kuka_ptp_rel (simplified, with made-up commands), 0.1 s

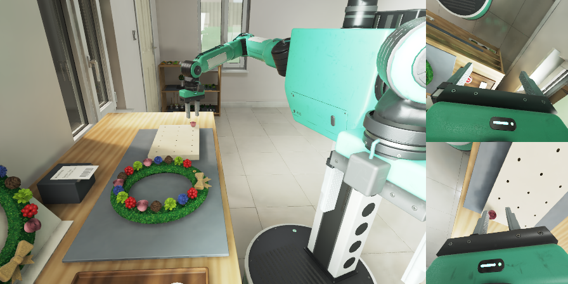R joints 61 97 -74 122 86 -77 98, 382 -508 111, 0 0 -100, 95 32 0, 39. L joints 85 82 -71 126 -82 102 -135, 416 401 253, 0 0 -100, 0 100 0, 110. Torso joints 606. Base. Camera 677 544 485, -32 -84 -43, -94 35 1

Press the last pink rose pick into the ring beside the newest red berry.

R: PTP_REL {A1 -0.28, A2 0.67, A3 -1.39, A4 -1.14, A5 -0.37, A6 1.61, A7 -0.95}
